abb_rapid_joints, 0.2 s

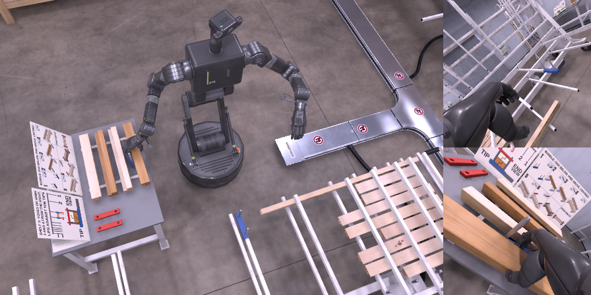R joints -36 13 32 110 -7 -70 72, 124 -544 61, 0 0 -100, 4 -100 0, 50, tips 16 14 125, 23 79 125, 6 79 125, -10 42 56, -22 41 51. L joints 1 48 12 123 63 -63 -7, 432 312 350, 31 -14 -94, -84 42 -34, 60, tips 15 -9 124, 21 -84 125, 4 -84 125, -12 -85 122, -27 -87 109. Torso joints 390. Base. Camera 1232 -484 2116, -42 20 -89, 33 94 5
T_ROB_R: MoveAbsJ [-36.0,13.2,32.0,110.1,-7.4,-69.6,72.1], vmax, fine, tool0;
T_ROB_R: g_MoveTo 49.9;
T_ROB_R: Set_thumb [15.5,14.1,124.6];
T_ROB_R: Set_index [23.4,79.0,125.4];
T_ROB_R: Set_middle [6.1,79.1,125.4];
T_ROB_R: Set_ring [-10.3,41.6,56.0];
T_ROB_R: Set_little [-21.8,41.3,51.0];
T_ROB_L: MoveAbsJ [0.8,48.3,11.6,122.7,62.6,-63.0,-6.7], vmax, fine, tool0;
T_ROB_L: g_MoveTo 59.6;
T_ROB_L: Set_thumb [15.1,-9.4,124.3];
T_ROB_L: Set_index [20.7,-83.9,125.5];
T_ROB_L: Set_middle [4.1,-84.0,125.0];
T_ROB_L: Set_ring [-12.4,-84.7,121.7];
T_ROB_L: Set_little [-27.3,-87.0,109.4];
Set_torso [390.1];
Set_base [0.0,0.0,0.0];

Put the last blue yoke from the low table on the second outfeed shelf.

T_ROB_R: MoveAbsJ [-37.9,14.4,34.3,118.0,-4.3,-76.5,70.5], vmax, fine, tool0;
T_ROB_R: g_MoveTo 35.2;
T_ROB_R: Set_thumb [17.3,47.9,116.5];
T_ROB_R: Set_index [22.6,60.3,122.4];
T_ROB_R: Set_middle [5.6,62.5,121.0];
T_ROB_R: Set_ring [-10.2,43.5,55.2];
T_ROB_R: Set_little [-21.3,41.3,50.8];
T_ROB_L: MoveAbsJ [0.7,48.2,11.7,122.7,62.6,-63.0,-6.7], vmax, fine, tool0;
T_ROB_L: g_MoveTo 59.4;
T_ROB_L: Set_thumb [15.2,-9.3,124.3];
T_ROB_L: Set_index [20.7,-83.8,125.4];
T_ROB_L: Set_middle [4.1,-84.1,125.1];
T_ROB_L: Set_ring [-12.3,-84.5,121.7];
